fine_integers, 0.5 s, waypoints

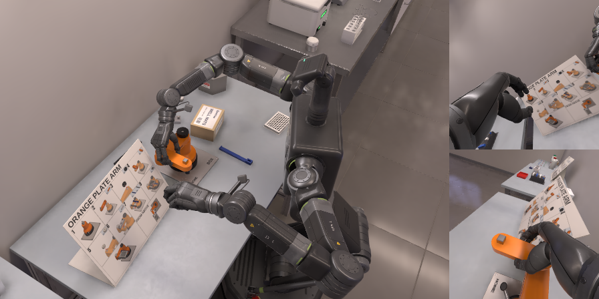R 488 45 191, -37 16 -91, 40 92 0, 40, tips 15 18 125, 24 73 126, 6 73 125, -10 43 56, -22 41 51. L 400 370 372, 51 -14 -85, -82 22 -53, 30, tips 15 -24 124, 24 -69 126, 6 -69 125, -10 -40 66, -22 -40 59. Base. Camera 222 1128 1423, 5 -69 -73, -99 -14 7
48825,4469,19070,-5553,-26706,-1210,4017,1536,1805,12457,2367,7309,12559,649,7335,12501,-998,4313,5614,-2197,4144,5081,40000,37000,37209,-16638,21684,-6221,2981,1540,-2445,12409,2371,-6927,12552,617,-6925,12508,-952,-4037,6600,-2175,-3955,5938,0,0,0

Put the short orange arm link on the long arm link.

48797,4352,18771,-5597,-26891,-1136,2686,1433,1820,12457,2369,7218,12560,651,7246,12501,-1013,4294,5601,-2166,4144,5073,40057,36986,37192,-16624,21679,-6223,3057,1537,-2415,12481,2431,-6927,12564,615,-6912,12503,-951,-4037,6606,-2165,-3955,5947,7,1,3
